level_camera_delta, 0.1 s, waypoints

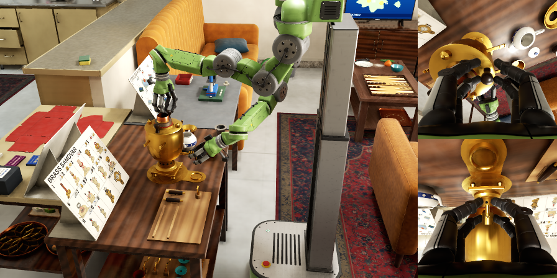R -84 997 1622, -76 61 24, -30 0 -95, 13, tips 19 -14 147, 18 14 147, -18 16 147, -18 -15 147. L -208 822 1737, 2 100 -1, 61 -1 79, 22, tips 18 18 147, 18 -19 147, -18 -19 146, -18 20 146. Base. Camera 1111, -1 49 87, 100 2 0

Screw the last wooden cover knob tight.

R502499499500499500501i500501500m500464479r500535479 L502505500500501500492t500497499i500503499m500503499r500497499 B500500500
